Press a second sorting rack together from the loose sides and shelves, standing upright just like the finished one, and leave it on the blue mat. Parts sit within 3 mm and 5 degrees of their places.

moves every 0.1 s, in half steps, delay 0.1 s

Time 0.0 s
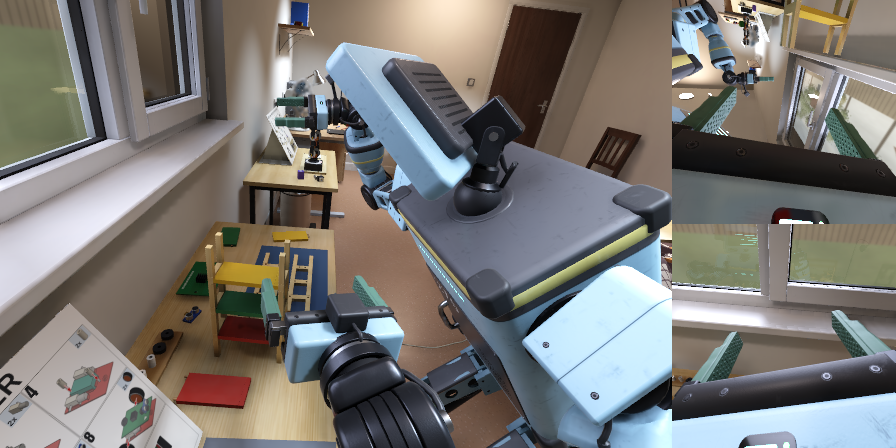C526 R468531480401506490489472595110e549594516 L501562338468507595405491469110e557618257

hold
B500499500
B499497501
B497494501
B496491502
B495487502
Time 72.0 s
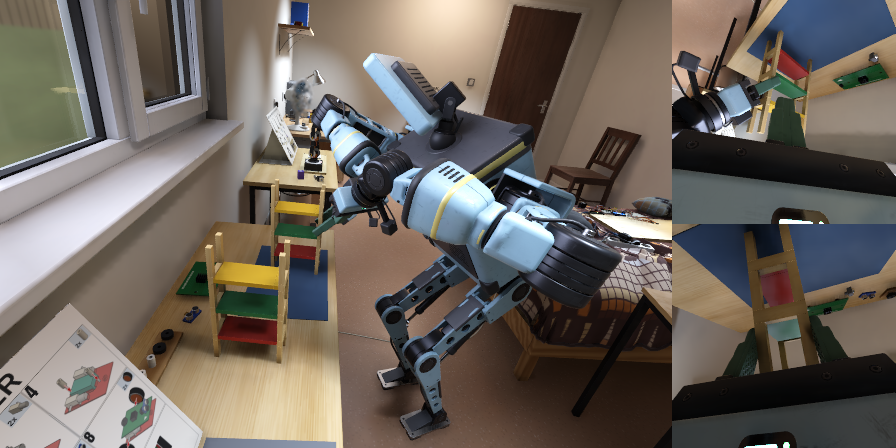C526 R499606465430571503496500400059e503537525 L512582430465574557414500449000e591554351

R500502500502500499527
hold
hold
hold
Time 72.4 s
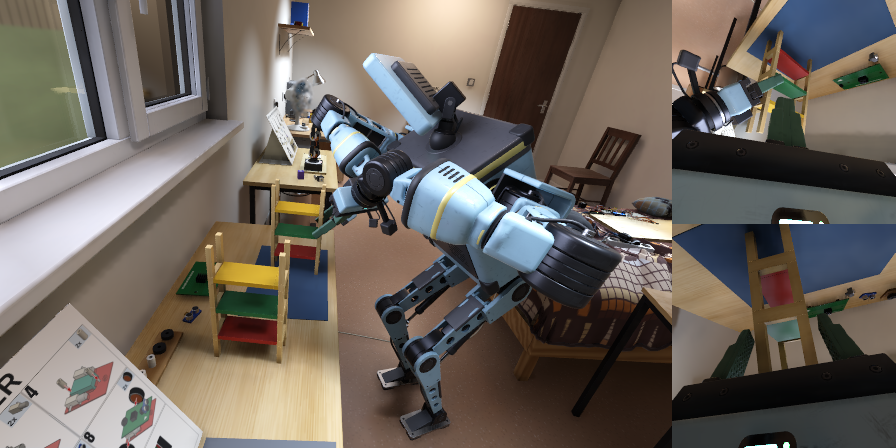C526 R499607465430571504495501400085e503537525 L512582430466574557414500449000e591554351

L500500500500500500540
R507488500 L500500500500500500540
R516474498 L500500500500500500540
R526458498 L500500500500500500540
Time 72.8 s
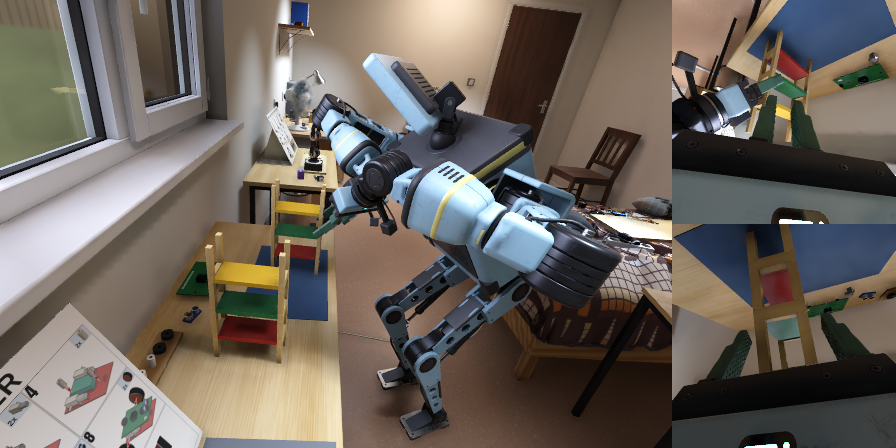C526 R500605465430571504496501400086e503537525 L512582430466574557414500449026e591554351

R532446499 L500500500500500500537
R534442500
R536442499e522462499
R535442497500500500500e524460500
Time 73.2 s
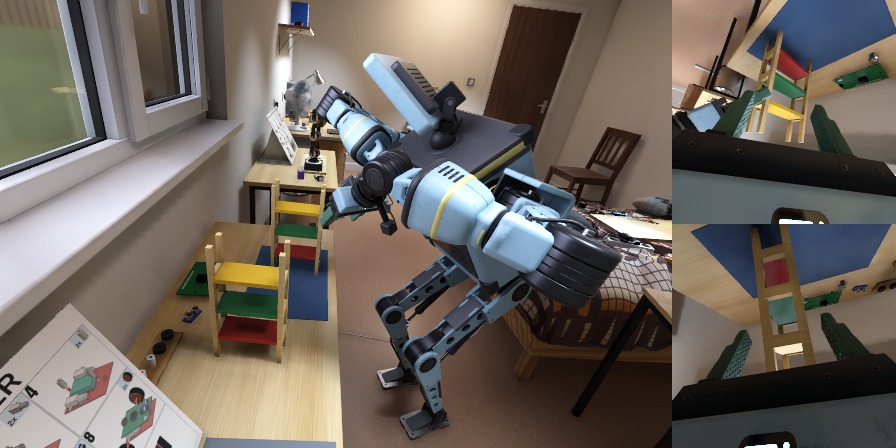C526 R507594465430571503496500400086e506531525 L512582430466574557414500449070e591554351

R533444498
R524454500
R517470500
L500500500
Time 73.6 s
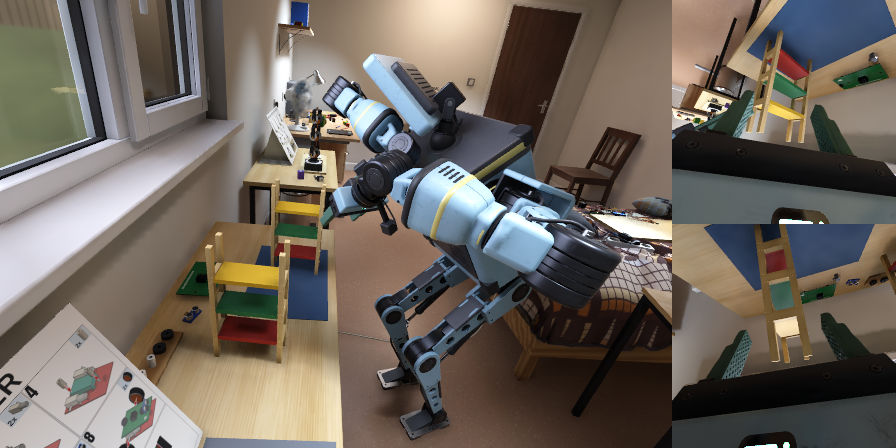C526 R514583465430571503496500400086e511523525 L512582430465574557414500449070e591555351

R502496499
hold
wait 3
R498502501
hold
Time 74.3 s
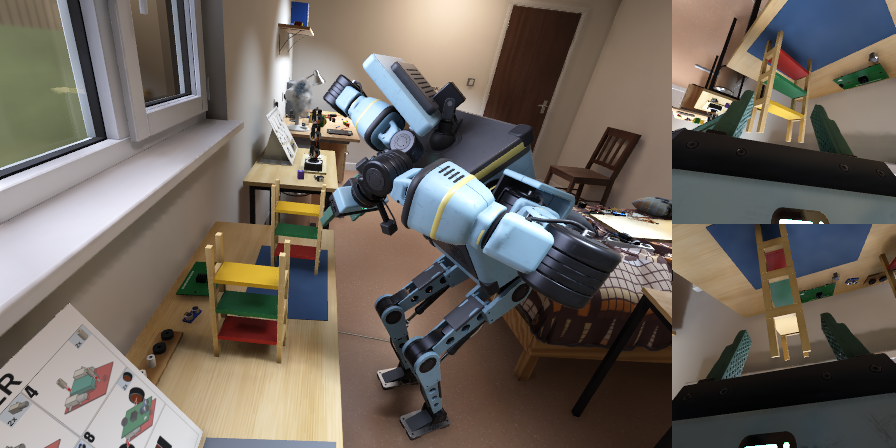C526 R514582464430571503496500400086e512523525 L512582430466574557414500449070e591555351

hold
hold
hold
hold
